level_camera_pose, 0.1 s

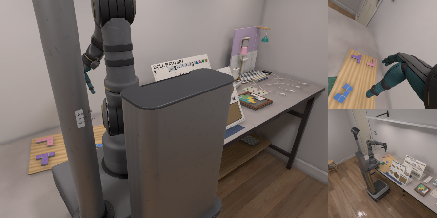R -314 359 829, 1 100 0, -99 1 10, 81, tips 13 -9 104, 17 87 105, 3 88 105. Base. Camera 636, 1 46 89, 100 -1 0
R421590457501600500401501510081t500500500i500500500m500500500 B500500500

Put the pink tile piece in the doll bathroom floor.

R405597461500600500400500500081
